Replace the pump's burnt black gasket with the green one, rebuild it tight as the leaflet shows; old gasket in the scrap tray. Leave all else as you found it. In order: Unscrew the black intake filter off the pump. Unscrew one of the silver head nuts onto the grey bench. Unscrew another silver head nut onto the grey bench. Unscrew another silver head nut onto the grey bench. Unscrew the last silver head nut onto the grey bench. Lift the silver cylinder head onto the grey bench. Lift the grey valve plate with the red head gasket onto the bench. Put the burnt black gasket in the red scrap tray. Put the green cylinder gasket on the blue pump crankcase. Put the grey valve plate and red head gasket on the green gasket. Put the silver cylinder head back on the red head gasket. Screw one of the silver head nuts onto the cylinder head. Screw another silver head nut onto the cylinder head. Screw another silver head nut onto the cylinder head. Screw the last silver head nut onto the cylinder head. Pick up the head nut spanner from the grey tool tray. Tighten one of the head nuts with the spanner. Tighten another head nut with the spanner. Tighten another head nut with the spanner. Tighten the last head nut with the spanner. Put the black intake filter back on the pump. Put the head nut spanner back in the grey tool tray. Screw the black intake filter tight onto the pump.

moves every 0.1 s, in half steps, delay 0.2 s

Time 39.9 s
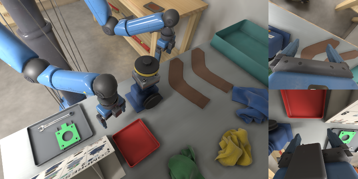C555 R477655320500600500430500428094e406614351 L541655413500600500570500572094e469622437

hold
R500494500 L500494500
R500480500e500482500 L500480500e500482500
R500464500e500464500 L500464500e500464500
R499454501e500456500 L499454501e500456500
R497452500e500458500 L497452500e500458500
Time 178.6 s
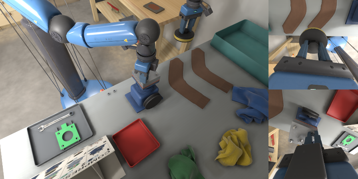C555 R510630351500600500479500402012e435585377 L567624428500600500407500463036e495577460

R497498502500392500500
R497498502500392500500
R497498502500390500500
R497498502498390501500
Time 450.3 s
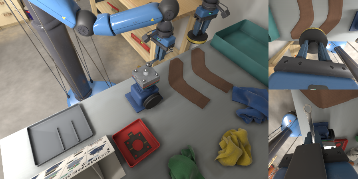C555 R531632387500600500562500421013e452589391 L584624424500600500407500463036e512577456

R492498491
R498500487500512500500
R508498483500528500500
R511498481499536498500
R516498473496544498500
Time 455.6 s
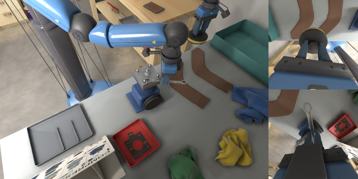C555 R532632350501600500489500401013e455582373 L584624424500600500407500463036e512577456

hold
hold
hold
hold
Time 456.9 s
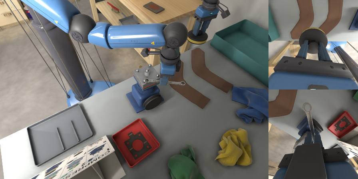C555 R530632350500600500487500401013e455583373 L584624424500600500407500463036e512577456

R487498494500512500500
R491498487500528500500
R493500483500534500500
R492500481500536500500
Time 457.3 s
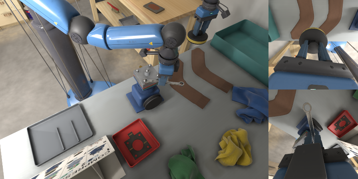C555 R529632349500600500482500402013e453584373 L584624424500600500407500463036e512577456

R491500479500538500500
R490500480500538500500
R489500479500538500500
R487500480498538501500
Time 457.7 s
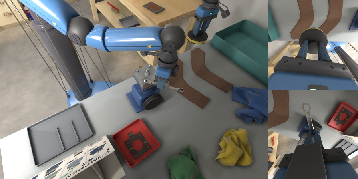C555 R528632345500600500458500409014e453584371 L584624425500600500407500463036e512577456

R485500481498538501500
R482500480500538500500
R481500482500540500500
R479500483498540501500
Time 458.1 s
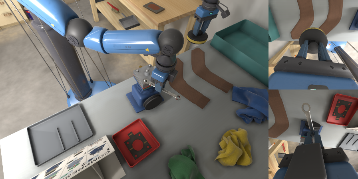C555 R525632341500600500436500423014e451585369 L584624424500600500407500463036e512577456

R477500484498540501500
R476500485499540503500
R474500486499540503500
R472500487499540503500
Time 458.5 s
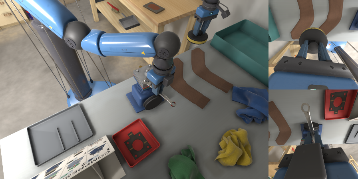C555 R523632337501600500418501442014e449587368 L585624424500600500407500463036e512577456

R471500488499540503500
R469500489499536503500
R476500492499524503500
hold
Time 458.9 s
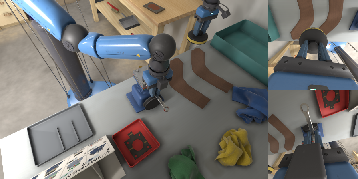C555 R519632335501600500406501465015e446589367 L585624424500600500407500463036e512577456

R486500497499508503500
hold
hold
R497500502499488503500
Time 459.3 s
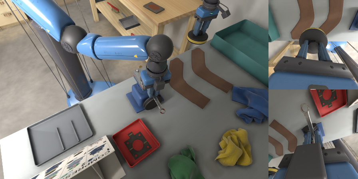C555 R518632335501600500404501470015e446590367 L585624424500600500407500463036e512577456

R506500506499472503500
R506500506501480502500
hold
R504498495
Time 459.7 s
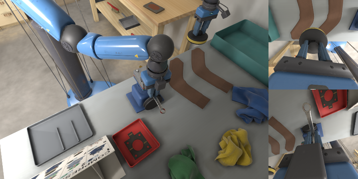C555 R519632335500600500409500458013e447588367 L584624424500600500407500463036e512577456

R508498490
R511498488
R513498487
hold
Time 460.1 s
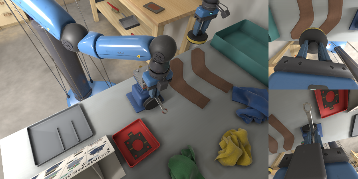C555 R520632334500600500409500458013e449586366 L584624424500600500407500463036e512577456

R502498499
hold
hold
R501478502
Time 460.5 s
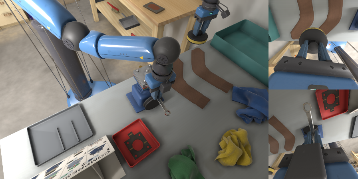C555 R522632333500600500409500458013e450585365 L584624424500600500407500463036e512577456

R503462505500494500500
R511468521500468500500
R520484537500440500500
R526492547498424501500
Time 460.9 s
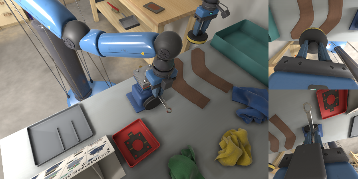C555 R523627335500600500415500448013e451584366 L584624424500600500407500463036e512577456

R530494552500420500500
R531496551500420500500
R527500549500422500500
R522506541500438500500
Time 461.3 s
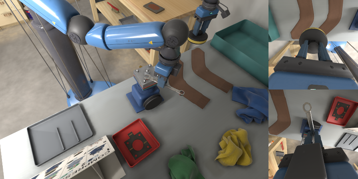C555 R530625346500600500459500409013e455581371 L584624424500600500407500463036e512577456

R515514526502458499500
R506510513501478497500
hold
R500500500500500500500
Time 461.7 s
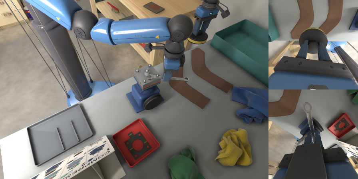C555 R533628352500600500493500400013e457580374 L584624424500600500407500463036e512577456

hold
hold
R497508499
R496518498500498500500
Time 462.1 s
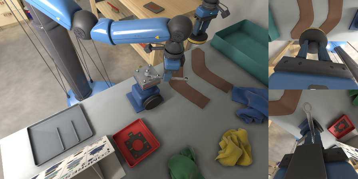C555 R533628352500600500493500400013e457580374 L584624424500600500407500463036e512577456

R494518499
R494512499
R493504497500502500500
R490500495500504500500
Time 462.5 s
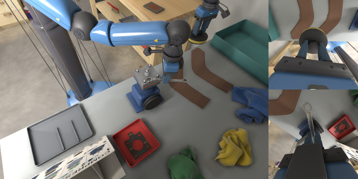C555 R533632352500600500494500400013e456581374 L584624424500600500407500463036e512577456

R490498495500506500500
R490498495500506500500
hold
hold
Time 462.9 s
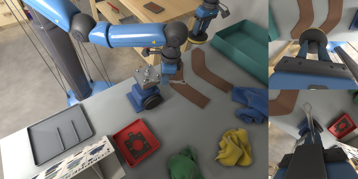C555 R531632350500600500490500400013e455583373 L584624424500600500407500463036e512577456

hold
R493498500
R486498500
R487500492500510500500
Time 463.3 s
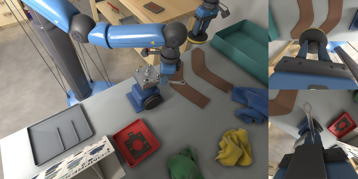C555 R530632350500600500490500401013e454583373 L584624424500600500407500463036e512577456

R493500486500526500500
R495498482500532500500
R494498476497536499500
R494498468497540499500
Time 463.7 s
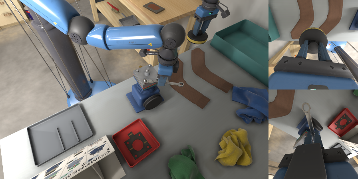C555 R528632349500600501478501402015e453584373 L584624425500600500407500463036e512577456

R491498465498542501500
R489498464497540499500
R486498464496540501500
R483498466496540501500
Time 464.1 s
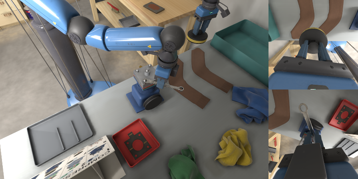C555 R528632346500600501455501411016e452584371 L585624425500600500407500463036e512577456

R481498467497538502500
R484498472497528502500
hold
hold
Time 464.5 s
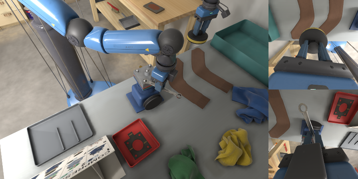C555 R526632342501600502437502422016e451585369 L585624425500600500407500463036e512577456

R497498495496482501500
R503498505496462501500
R503498508498474501500
R502498503
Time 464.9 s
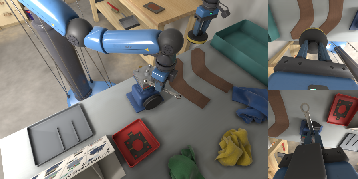C555 R526632343500600500449500414014e452585370 L584624424500600500407500464036e512577456

R504498499
R511498498
R517498496500498500500
R518498495
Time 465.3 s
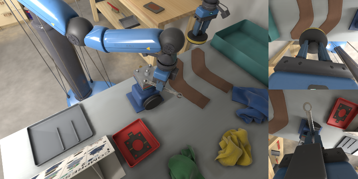C555 R528632343500600500452500412013e453583370 L584624424500600500407500463036e512577456

R511500498
R503498501
R498498501
hold
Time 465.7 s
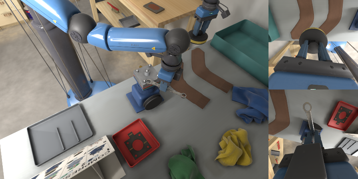C555 R531632342500600500452500412013e456580369 L584624424500600500407500463036e512577456

hold
hold
R499500498
R501500497
hold
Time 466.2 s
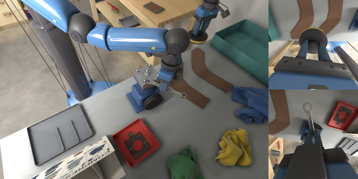C555 R531632342500600500452500412013e456580369 L584624424500600500407500463036e512577456

hold
hold
R498482501
R503468501500504500500
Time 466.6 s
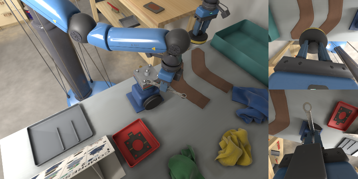C555 R531632342500600500452500412013e456580369 L584624424500600500407500463036e512577456

R514472500500520500500
R528484499500536500500
R539498498500550500500
R547506498500558500500
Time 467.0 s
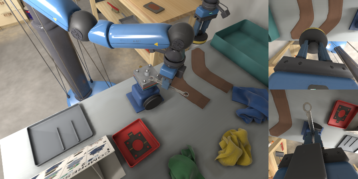C555 R534627342500600500440500420013e459575369 L584624424500600500407500463036e512577456

R532504498499540498500
hold
hold
hold
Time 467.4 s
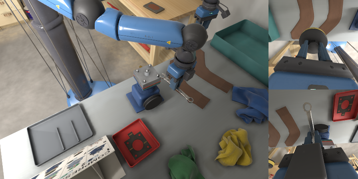C555 R541628341500600500420500440013e465565367 L585624424500600500407500463036e512577456

hold
R498508504
R494516506500498500500
R494518506
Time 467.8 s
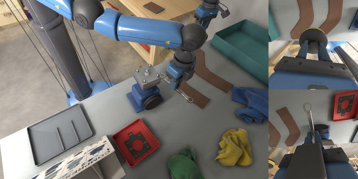C555 R540629342500600500420500440013e465565368 L584624424500600500407500463036e512577456

R495514503
R492506503
R489500505500502500500
R487498506501506502500
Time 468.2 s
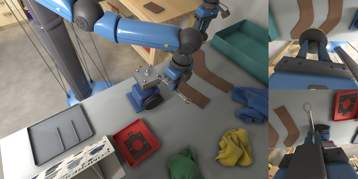C555 R539632343500600500420500440013e463568368 L584624424500600500407500463036e512577456

R484500505501506502500
hold
hold
R499496498500500500500
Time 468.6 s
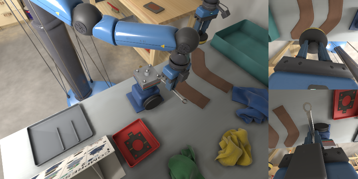C555 R537632344500600500418500443013e461572369 L584624424500600500407500463036e512577456

hold
R497498499
R493498504500498500500
R488498508
R482500505501510502500
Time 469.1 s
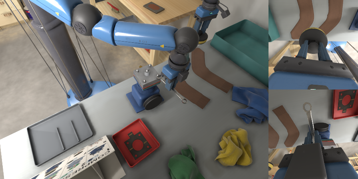C555 R537632344500600500418500443013e461573369 L584624424500600500407500463036e512577456

R476500499501526502500
R472500497501534502500
R470500498501534502500
R470500498501534502500
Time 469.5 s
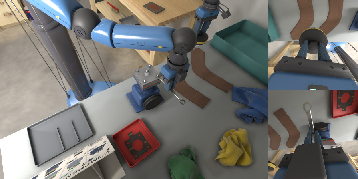C555 R535632342501600500411501454013e458577369 L585625424500600500407500463036e512577456

R469500501502536503500
R468500502501536504500
R469500504502536503500
R468500506502536503500
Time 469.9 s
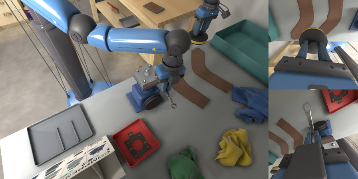C555 R531632340501600499402501479013e454581369 L585624424500600500407500463036e512577456

R468500506502536503500
R468500509502538503500
R469500511502538503500
R470500513502538503500
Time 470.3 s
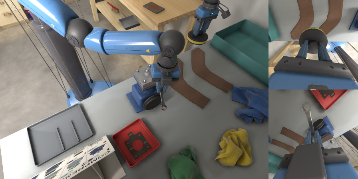C555 R526632340501600499400501505013e451586369 L585624424500600500407500463036e512577456

R469500515501538502500
R469500515501538502500
R470500517502538503500
R470500520502540503500
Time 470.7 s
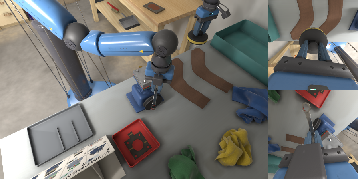C555 R521632340502600499405502531014e447590370 L585624424500600500407500463036e512577456

R473500520502538503500
R480500518502524503500
hold
hold
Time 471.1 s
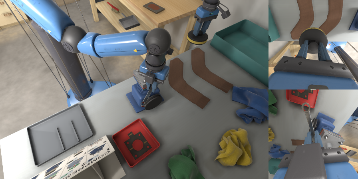C555 R517632342501600499415502553014e444593372 L585624424500600500407500463036e512577456

R501500509502490503500
R506500506502478503500
R508498504503482501500
R503498501500492500500
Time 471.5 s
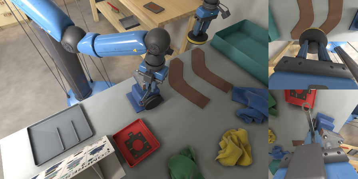C555 R517632342500600499413500550013e445591371 L584624424500600500407500463036e512577456

R498500494
R495500489
R493500483
R494498480
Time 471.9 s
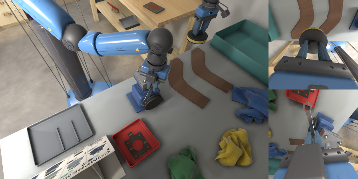C555 R518632342500600500410500544013e446591371 L584624425500600500407500463036e512577456

R495498489
hold
hold
hold
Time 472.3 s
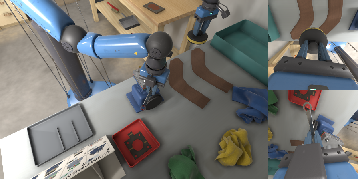C555 R517632338500600500410500544013e446590369 L584624424500600500407500463036e512577456

R503480501
R507462500500494500500
R523468502500468500500
R539482505500440500500
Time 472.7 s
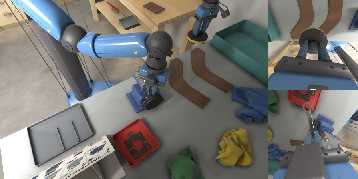C555 R518629338500600500410500544013e447589369 L584624424500600500407500463036e512577456

R552492509500426500500
R556494509500420500500
R558496508500418500500
R556498509501422497500
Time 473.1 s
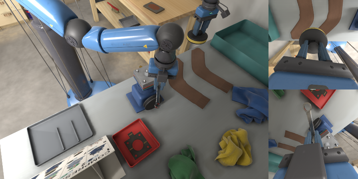C555 R527626340499600500400499499013e455580368 L584624424500600500407500463036e512577456

R542506506501438497500
R528514503500458500500
R514510503500478500500
hold
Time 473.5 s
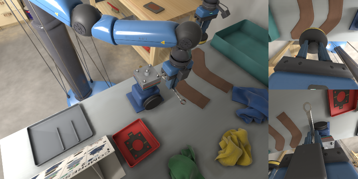C555 R538627341500600500414500448013e463568368 L584624424500600500407500463036e512577456

R500498500
hold
hold
R499508503
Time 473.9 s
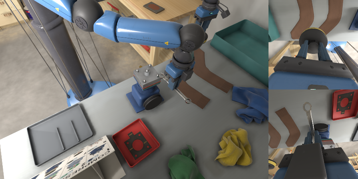C555 R539628341500600500418500443013e464567368 L584624424500600500407500463036e512577456

R501516504500498500500
R498516504
R497512502
R493508504499502498500
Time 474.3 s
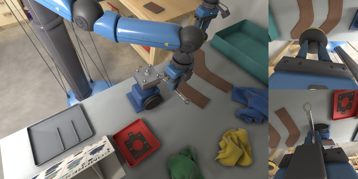C555 R539630342499600500418500443013e464567368 L584624424500600500407500463036e512577456

R489502505499504498500
R486498504500506500500
R488498503501506502500
R492498503
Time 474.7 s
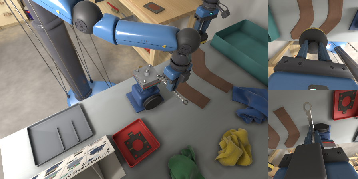C555 R538632343500600500417500444013e461572369 L584624424500600500407500463036e512577456

hold
hold
R494500506500498500500
R489500509
